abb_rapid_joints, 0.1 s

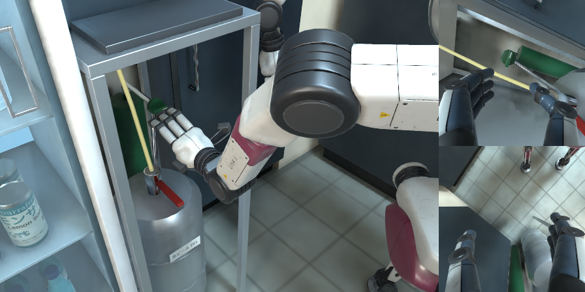R joints 170 10 -4 115 -11 -28 -89, 542 -305 654, -23 0 -97, 0 100 0, 126, tips 0 -75 145, 23 74 147, 0 74 147, -23 74 147. L joints 130 -6 23 76 -41 58 9, 811 -103 669, 68 -73 -9, -26 -13 -96, 63, tips 0 41 145, 23 -39 147, 0 -40 147, -23 -40 147. Torso joints 8. Camera 622 586 1175, 8 -78 -62, -100 -9 -1
T_ROB_R: MoveAbsJ [169.6,9.6,-4.3,115.5,-11.4,-28.3,-89.1], vmax, fine, tool0;
T_ROB_R: g_MoveTo 126.1;
T_ROB_R: Set_thumb [0.0,-75.3,145.1];
T_ROB_R: Set_index [23.0,73.6,146.7];
T_ROB_R: Set_middle [0.0,73.6,146.7];
T_ROB_R: Set_ring [-23.0,73.6,146.7];
T_ROB_L: MoveAbsJ [130.3,-6.3,22.6,75.6,-41.0,58.5,9.1], vmax, fine, tool0;
T_ROB_L: g_MoveTo 62.7;
T_ROB_L: Set_thumb [0.0,40.8,144.9];
T_ROB_L: Set_index [23.0,-39.0,146.8];
T_ROB_L: Set_middle [0.0,-39.6,146.6];
T_ROB_L: Set_ring [-23.0,-39.7,146.7];
Set_torso [7.9];

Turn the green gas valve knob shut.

T_ROB_R: MoveAbsJ [169.6,9.7,-4.3,115.5,-11.4,-28.3,-89.1], vmax, fine, tool0;
T_ROB_L: MoveAbsJ [128.6,-8.2,20.8,71.7,-43.9,61.4,5.9], vmax, fine, tool0;
T_ROB_L: g_MoveTo 63.5;
T_ROB_L: Set_thumb [0.0,41.2,144.9];
T_ROB_L: Set_index [23.0,-38.8,146.6];
T_ROB_L: Set_middle [0.0,-39.7,146.3];
T_ROB_L: Set_ring [-23.0,-40.1,146.7];
